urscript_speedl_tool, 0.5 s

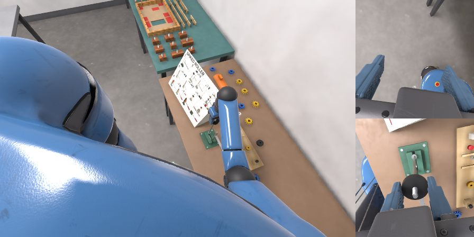R 199 740 366, 0 100 0, 95 0 33, 40. L -365 692 333, 8 91 41, 98 0 -19, 94. Base. Camera 1747, 0 89 45, 100 0 0

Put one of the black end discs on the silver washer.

speedl(in_tool([0.002, 0.001, 0.009, 0.00, 0.00, 0.00]), a=5) # right
rq_move(162) # right
speedl(in_tool([0.000, 0.000, 0.000, 0.00, 0.00, 0.00]), a=5) # left
rq_move(0) # left
set_base([0.000, 0.000, 0.000])
